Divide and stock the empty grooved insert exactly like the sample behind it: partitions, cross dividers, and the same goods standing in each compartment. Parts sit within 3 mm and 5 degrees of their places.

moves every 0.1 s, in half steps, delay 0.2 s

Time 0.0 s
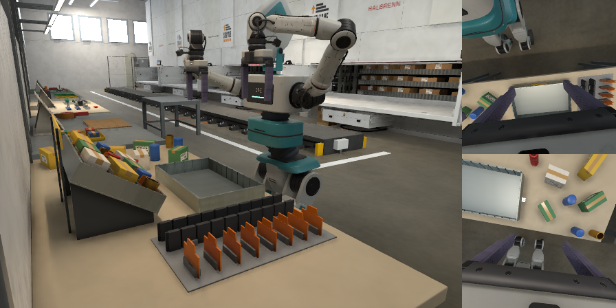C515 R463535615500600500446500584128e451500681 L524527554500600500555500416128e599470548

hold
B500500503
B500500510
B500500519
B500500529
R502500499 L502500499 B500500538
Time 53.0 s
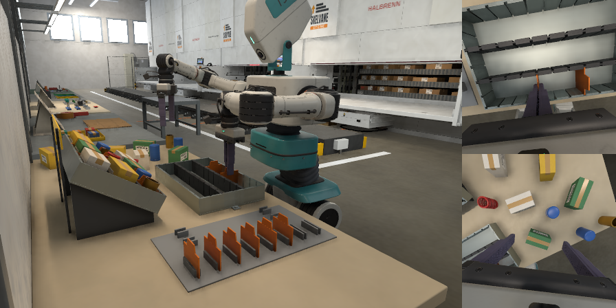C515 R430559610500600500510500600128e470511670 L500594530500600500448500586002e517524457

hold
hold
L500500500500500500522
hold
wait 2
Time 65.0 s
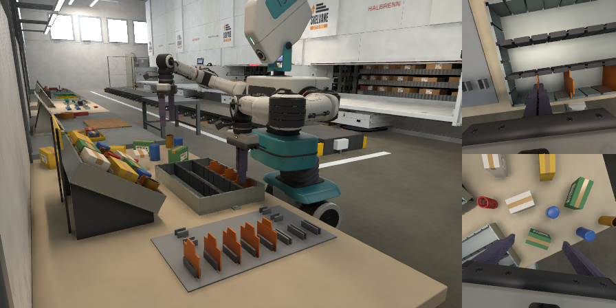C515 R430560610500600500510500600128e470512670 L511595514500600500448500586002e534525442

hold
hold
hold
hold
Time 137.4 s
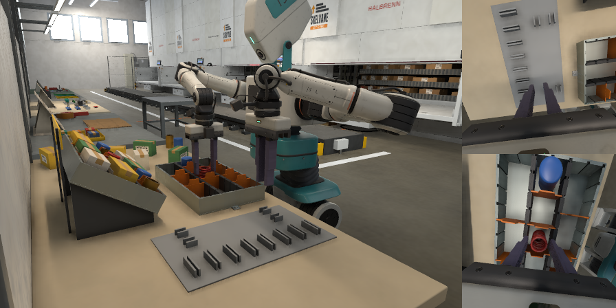C515 R478591529500600500585500552057e454505597 L523572449500600500448500586024e594524433

R500484500
R497466502
R479448516
R461440532500502500505
R439458550500504500500
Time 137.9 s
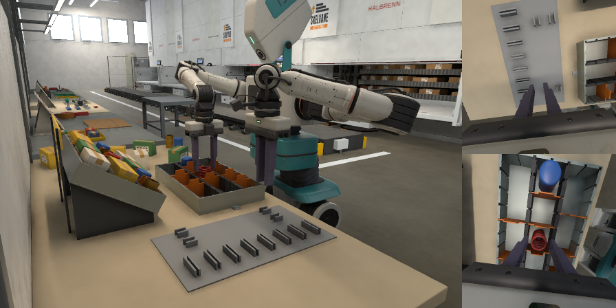C515 R478587529500600501585500552057e455503598 L523572449500600500448500586024e594524433

R423482562500504500514
R415498568500504500500
R416500569500506500508e496508576
R418500568e502506570
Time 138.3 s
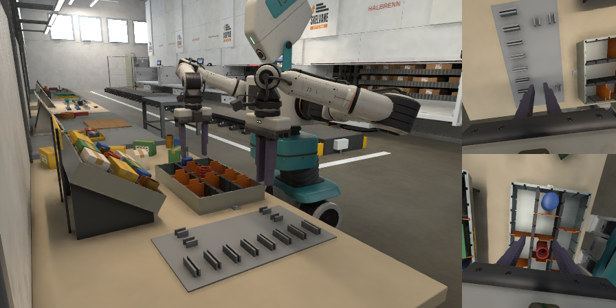C515 R465578539500600500587500550071e453501613 L524572449500600500448500586024e594524433

R417498567501506502503
R416500569503506501500
R416500569500506500500
R415500568500506500500
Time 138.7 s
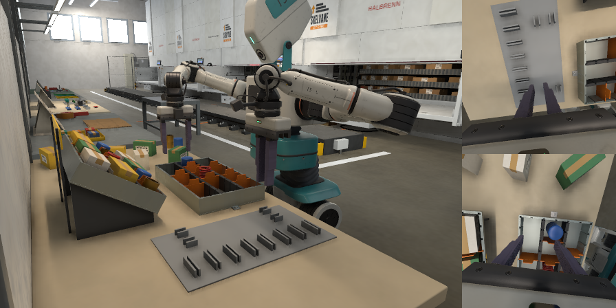C515 R447578554500600500589500546082e453504629 L524572449500600500448500586024e594524433

R415500568501506502500
R417500567501506502500e508506531
R418498568501506502500e506504525
R415498568501504502500e505506518
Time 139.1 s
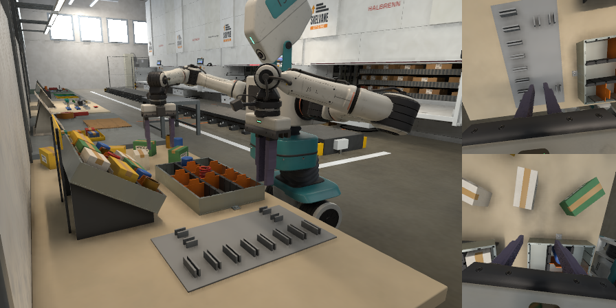C515 R426578572501600499591500542082e455508642 L523572449500600500448500586024e594524433

R418502566501504502500
R433510554501504502500
R450516541
R473520522
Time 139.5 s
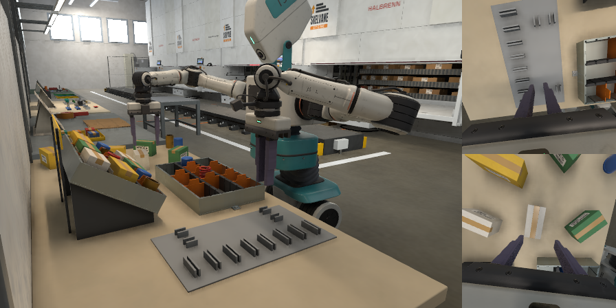C515 R410578585501600499592500539082e455509645 L523572449500600500448500586024e594524433

R492518505
R500512500
R500506500
hold
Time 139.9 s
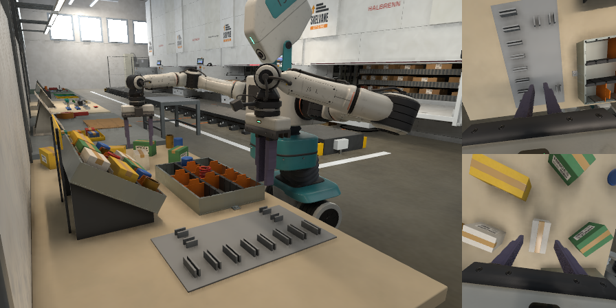C515 R403582590500600500592500539082e455512645 L523572449500600500448500586024e594524433

hold
hold
R500510500
R500522500
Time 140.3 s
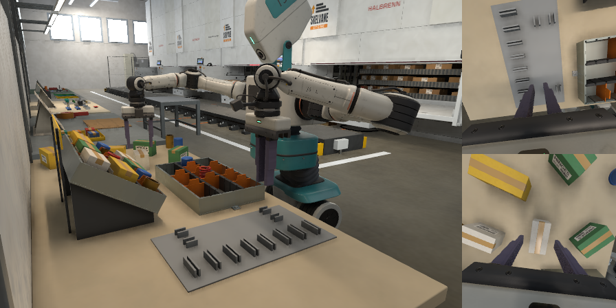C515 R403583590500600500592500539082e455512645 L523572449500600500448500586024e594524433

R500536500
R502542499
R500536500
R500522500
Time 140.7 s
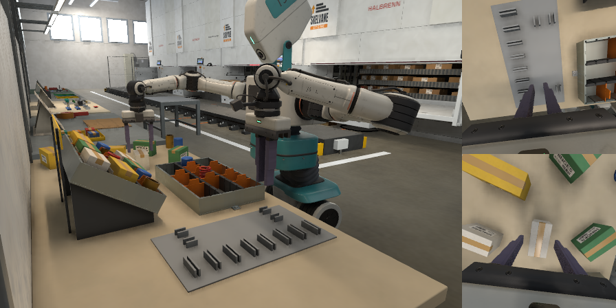C515 R403588590500600500592500539082e454514645 L523572449500600500448500586024e594524433

R500510500
hold
hold
R500500500500502500460
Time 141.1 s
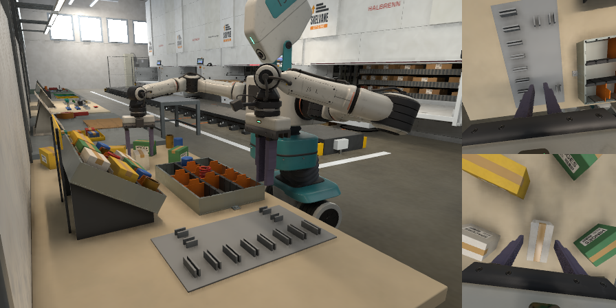C515 R403593590500600500592500539082e454516645 L523572449500600500448500586024e594524433

R500500500500502500460
R500500500500500500460
R500500500500500500460
R500500500500500500490
R500500500500500500490
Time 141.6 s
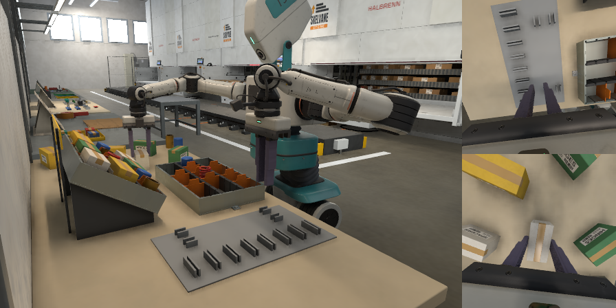C515 R403593590500600500592500538052e454516645 L523572449500600500448500586024e594524433

R500498500500500500490
R500484500
R503466501
R517440497
R534420490500498500500
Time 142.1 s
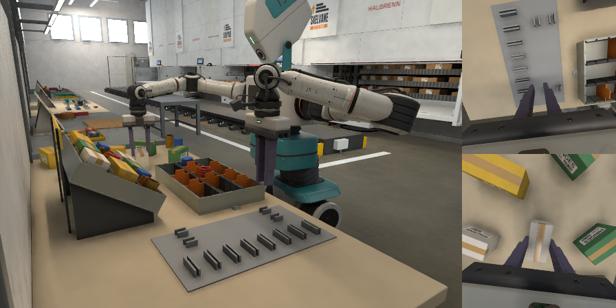C515 R403590590500600500593500538052e454516645 L523572449500600500448500586024e594524433

R555422482500496500500e514464515
R575436476502496499500e515468516
R588454475502494499500e516474518
R594466474499494498500e514478515
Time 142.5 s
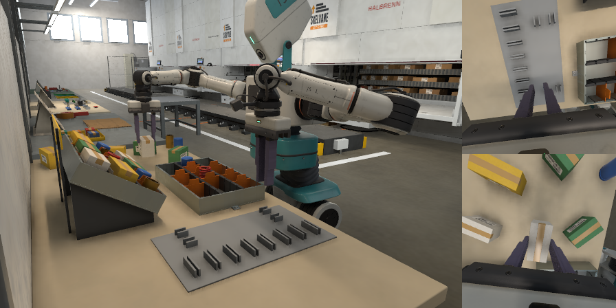C515 R412575588499600500592501539052e456509648 L523572449500600500448500586024e594524433

R599476473499494498500
R601482472501492497500
R602488471501492497500
R602492471501494497500
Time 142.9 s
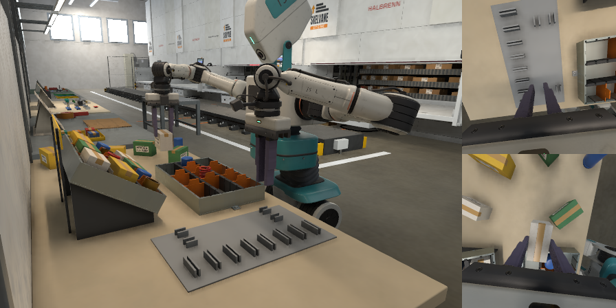C515 R433568582499600500590501544052e460505652 L523572449500600500448500586024e594524433

R602494471499494498500
R601492469499492498500e499476479
R603494468499492498500e498470471
R600498470501494497500e495474463
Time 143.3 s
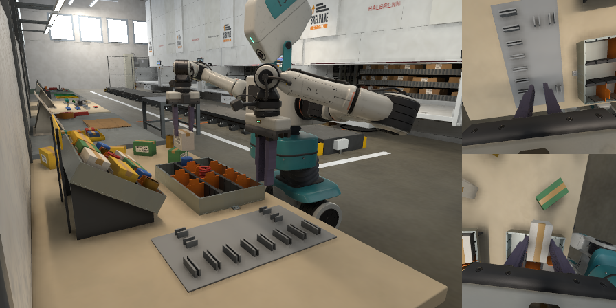C515 R455566575499600500587501548052e460502651 L523572449500600500448500586024e594524433

R579512476e494484464
R556524484e493494474
R531526490e493502485
R511520495e494506494
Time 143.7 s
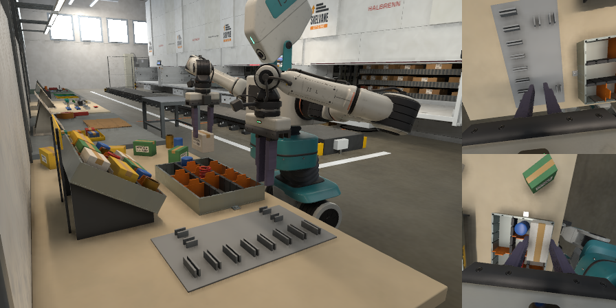C515 R474567570499600501586500552052e459496644 L524572449500600500448500586024e594524433

R502512499e497504499
hold
R500500500
hold
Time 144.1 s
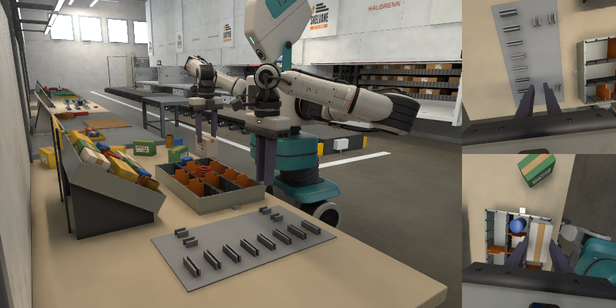C515 R477571569500600500586500551052e458497641 L523572449500600500448500586024e594524433

hold
R500514500
R502532499
R502550499
R500562500497500499500
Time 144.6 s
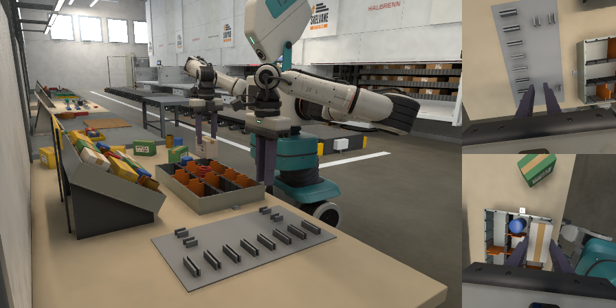C515 R477575569500600500586500551052e458498641 L523572449500600500448500586024e594524433

R500564500
R500556500
R500540500e494512487
R500522500
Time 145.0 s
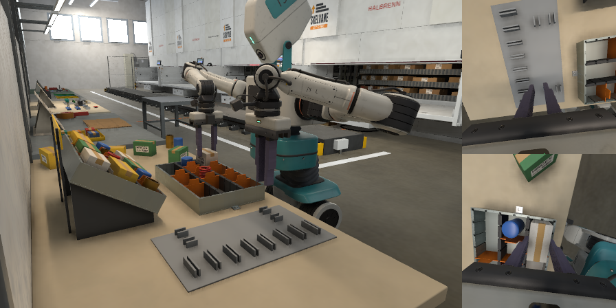C515 R477587569500600499586500551052e455503640 L523572449500600500448500586024e594524433

R500508500
hold
hold
hold
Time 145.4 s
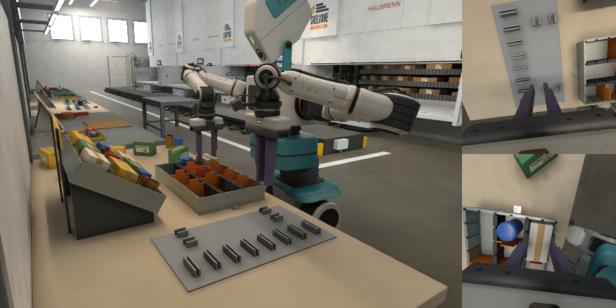C515 R477591569500600499586500552052e454505639 L523572449500600500448500586024e594524433

R500500500500498500515
hold
hold
hold
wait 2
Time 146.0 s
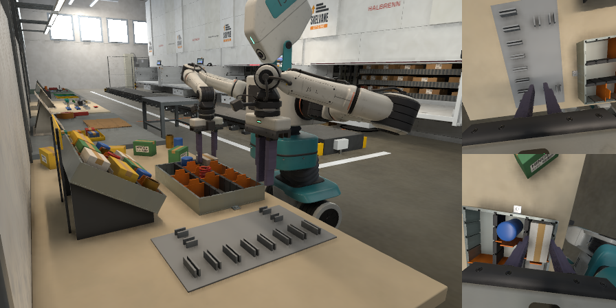C515 R477591569500600499585500552052e454505639 L523572449500600500448500586024e594524433

R500490500
R500474500
R492458510500504500500
R477442527500510500500
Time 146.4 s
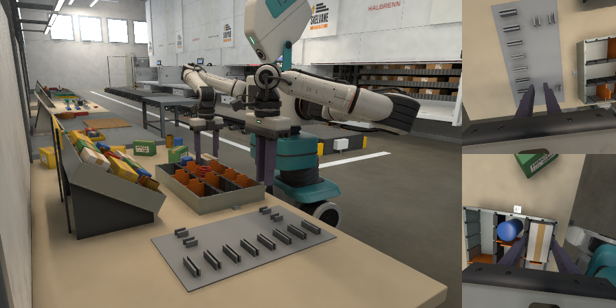C515 R477590569500600499585500552067e455504639 L523572449500600500448500586024e594524433

R463448542500518500505
R455470552502530499500
R451490554503536501512
R450498555503538501500e528512556
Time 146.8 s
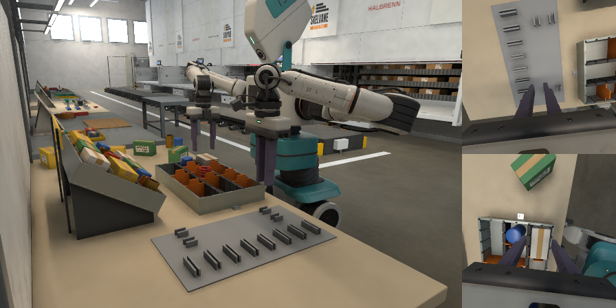C515 R472580574500600499589501545067e459503648 L523572449500600500448500586024e594524433

R450498555500538500515
R450498555500538500500
R450500555503538501500
R448498556503538501500
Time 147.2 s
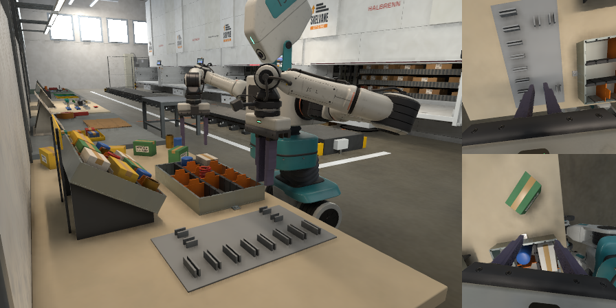C515 R461578586500600499598500518082e465507662 L523572449500600500448500586024e594524433

R450496555501538502500
R451498557501538502500
R451504554503532501500
R455512549502522499500
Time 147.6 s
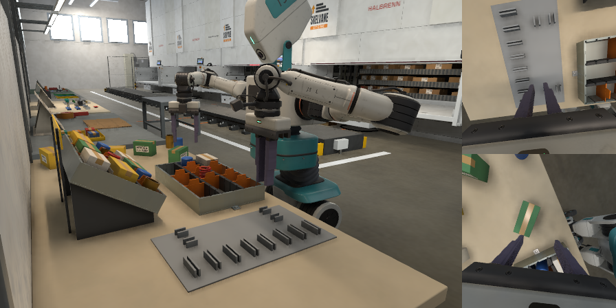C515 R450578599500600499599500489082e471512671 L523572449500600500448500586024e594524433

R467518535500512500500
R486520516501504502500
R497516502
R499510498
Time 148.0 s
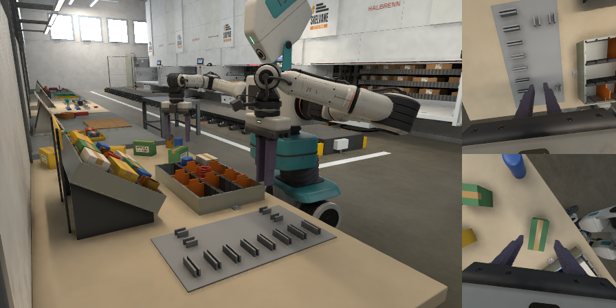C515 R441580609501600499596499471082e475517676 L523572449500600500448500586024e594524433

hold
hold
hold
R502510499
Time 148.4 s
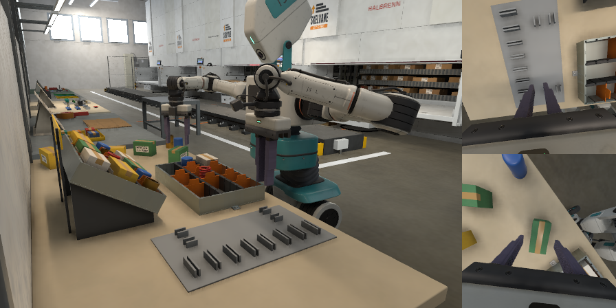C515 R441583610500600500596500471082e475517676 L523572449500600500448500586024e594524433

R502522499e501500502
R500536500
R500542500
R502536499
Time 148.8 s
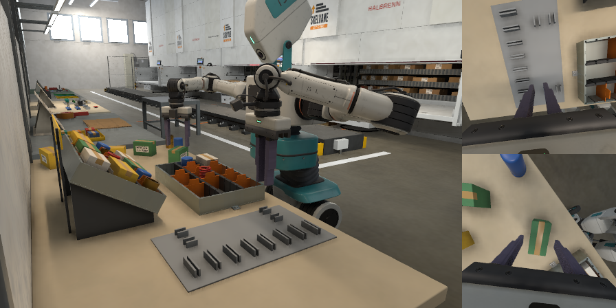C515 R441586609500600500596500471082e475517676 L523572449500600500448500586024e594524433

R500520500
R500508500
hold
R500502500500502500500
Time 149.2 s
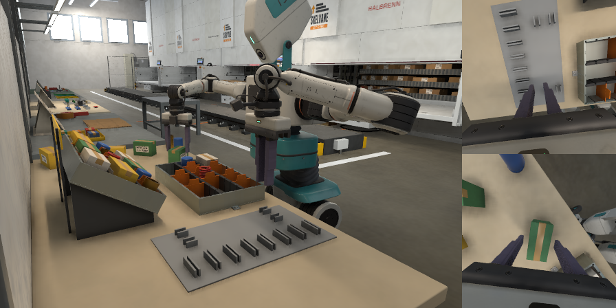C515 R441592609500600500596500471082e475519676 L523572449500600500448500586024e594524433

R500500500500502500460
R500500500500500500460
R500500500500500500460
R500500500500500500460
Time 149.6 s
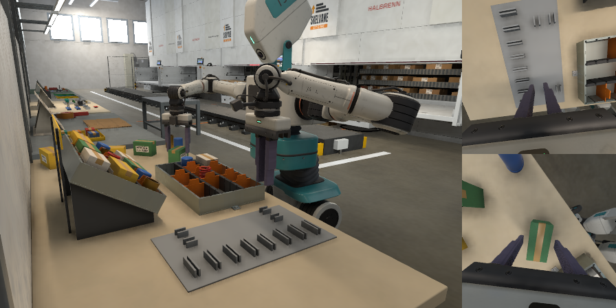C515 R441593609500600500596500471082e475519676 L523572449500600500448500586024e594524433

R500500500500500500460
R500500500500500500490
R500496500500500500490
R500482500500500500490
R501462497
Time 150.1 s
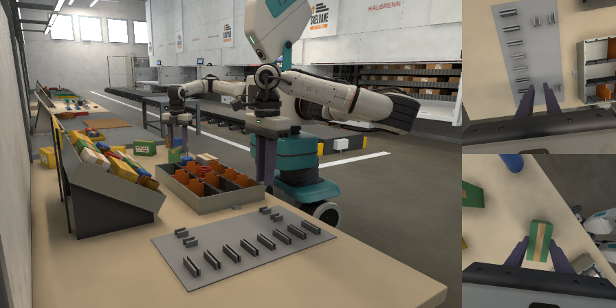C515 R441593609500600500596500471053e475519676 L523572449500600500448500586024e594524433

R510434486
R521414470500498500500e491466486
R537418450500488500500e482454471
R549432436500478500500
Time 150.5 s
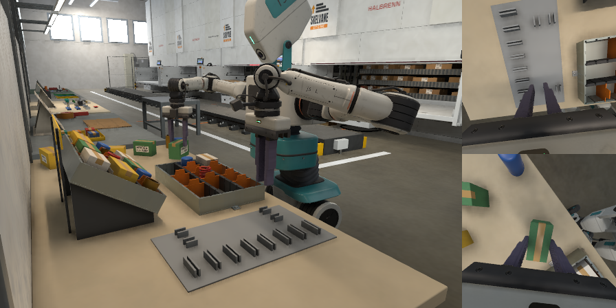C515 R443582607500600500596500471053e475517676 L523572449500600500448500586024e594524433

R559452425500470500500
R565466419500466500500
R567480415499464498500
R569488414499464498500e468456426
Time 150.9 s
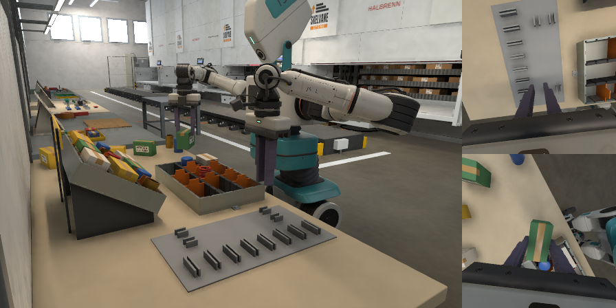C515 R454569593500600501599500489053e470507668 L523572449500600500448500586024e594524433

R569496414499464498500e470456415
R568498412499464498500e472462407
R568502412499462498500e476468402
R568504412497462499500e482474396
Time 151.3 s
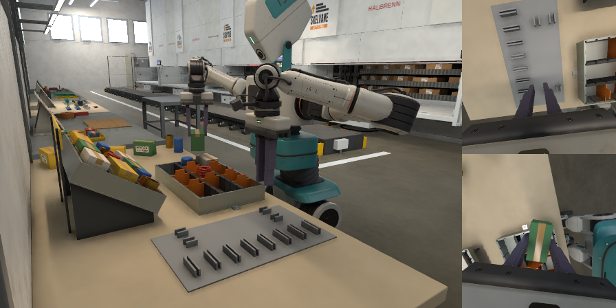C515 R469567574500600501599500516053e462497651 L523572449500600500448500586024e594524433

R568504412497464499500e488480391
R566504413497466499500e496484392
R560506422499474498500e502490402
R548508437499486498500e505494421
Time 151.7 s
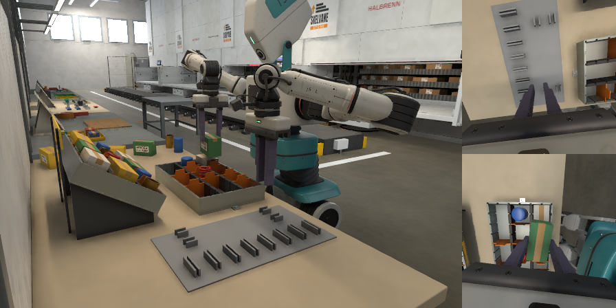C515 R484568555500600501590500543053e458491627 L523572449500600500448500586024e594524433

R528510461497494499500
R510512482
R502510496
R502506499
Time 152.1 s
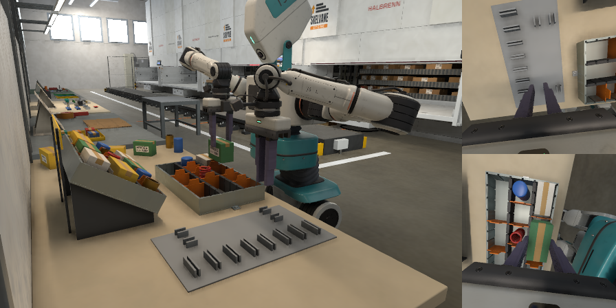C515 R492570544500600500586500552053e459489610 L523572449500600500448500586024e594524433

hold
hold
hold
R499512498
R499530498
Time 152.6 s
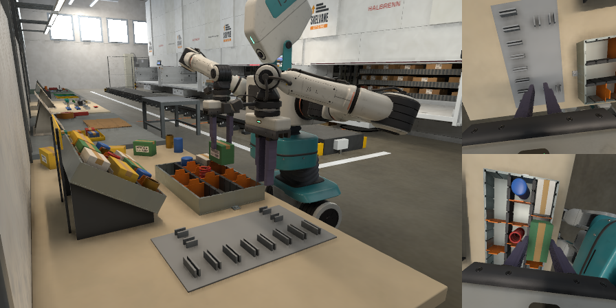C515 R493571543500600500586500552053e458490609 L523572449500600500448500586024e594524433

R502550499
R500562500
R500562500
R500554500
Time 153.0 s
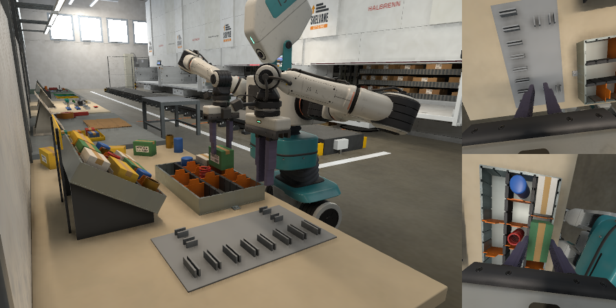C515 R492578543500600500586500552053e457493607 L523572449500600500448500586024e594524433

R502538499e497512488
R500522500
R500508500
hold
